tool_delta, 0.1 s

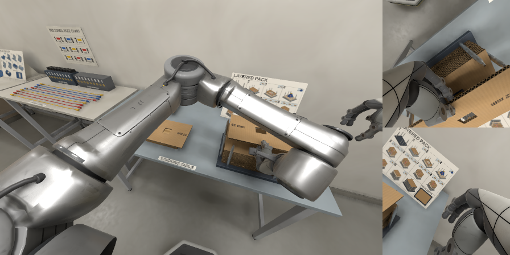R 547 291 319, 1 100 8, 33 -8 94, 56, tips 13 15 134, 26 87 135, 7 87 135, -11 43 71. L 268 372 312, 32 12 94, 0 -99 12, 2, tips 16 -38 134, 26 -55 134, 7 -56 134, -12 -46 60. Base. Head 14 41. Camera 555, 0 66 75, 100 0 0

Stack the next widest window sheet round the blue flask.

R499499500500500500501t500500500i500500500m500499500r500500500 L499481502502500499498t498477491i497508496m500506498r500500500 E499500
